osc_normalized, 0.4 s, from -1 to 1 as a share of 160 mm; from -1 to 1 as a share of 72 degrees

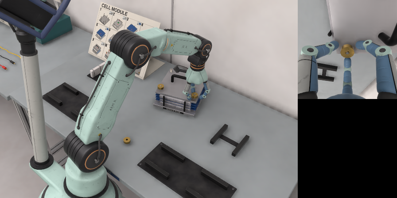R 506 -82 94, 0 0 -100, 97 -24 0, 42, tips 0 -29 147, 25 14 147, -25 15 146. Base. Camera -400 -621 991, 56 50 -66, 65 -76 -2

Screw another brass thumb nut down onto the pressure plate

[0.000, 0.000, 0.000, 0.001, -0.002, 0.665, 0.41, 0.000, 0.000, 0.000, 0.000, 0.000, 0.000, 0.000, 0.000, 0.000, 0.000, 0.000, 0.000]
